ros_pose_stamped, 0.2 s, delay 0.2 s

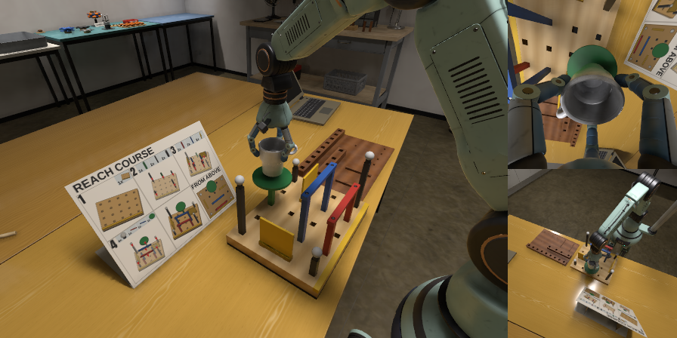R 474 -168 962, 0 0 -100, 96 -27 0, 73, tips 0 -44 146, 39 22 146, -39 22 146. Base. Camera 124 402 1373, 48 -66 -58, -81 -59 -1
pose: {position: {x: 0.4741, y: -0.1679, z: 0.9620}, orientation: {x: 0.797, y: 0.604, z: 0.000, w: 0.000}}
gripper: {position: 0.0728}
thumb: {thumb_x: 0.0000, thumb_y: -0.0435, thumb_z: 0.1463}
index: {index_x: 0.0388, index_y: 0.0224, index_z: 0.1463}
middle: {middle_x: -0.0391, middle_y: 0.0220, middle_z: 0.1463}
base: {forward: 0.0000, left: 0.0000, turn_left: 0.000}

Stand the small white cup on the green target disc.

pose: {position: {x: 0.4738, y: -0.1659, z: 0.9540}, orientation: {x: 0.797, y: 0.605, z: 0.004, w: 0.000}}
gripper: {position: 0.0578}
thumb: {thumb_x: 0.0000, thumb_y: -0.0280, thumb_z: 0.1427}
index: {index_x: 0.0206, index_y: 0.0108, index_z: 0.1422}
middle: {middle_x: -0.0199, middle_y: 0.0095, middle_z: 0.1413}
base: {forward: -0.0001, left: 0.0000, turn_left: 0.000}
